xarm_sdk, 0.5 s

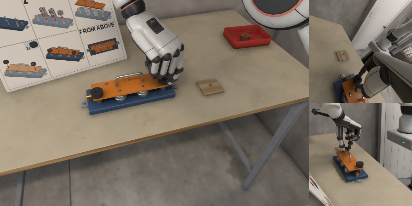R 622 145 76, -1 0 -100, -86 -51 0, 16, tips 22 40 177, 21 92 177, 9 64 89, -15 61 80, -31 59 72. Camera 139 359 507, 65 -25 -72, -36 -93 0
arm.set_servo_cartesian([621.5, 145.2, 75.5, 179.8, 0.4, -59.1])
arm.set_gripper_position(102)
arm.move_thumb(21.8, 40.1, 176.6)
arm.move_index(21.4, 91.5, 177.3)
arm.move_middle(9.5, 64.2, 88.9)
arm.move_ring(-14.7, 61.1, 79.5)
arm.move_little(-31.1, 59.3, 72.4)

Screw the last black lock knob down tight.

arm.set_servo_cartesian([621.6, 145.1, 75.6, 179.8, 0.3, -59.0])
arm.set_gripper_position(168)
arm.move_thumb(21.4, 32.2, 176.8)
arm.move_index(21.4, 98.8, 177.7)
arm.move_middle(9.4, 62.2, 97.9)
arm.move_ring(-14.7, 60.0, 81.6)
arm.move_little(-30.2, 55.3, 76.4)
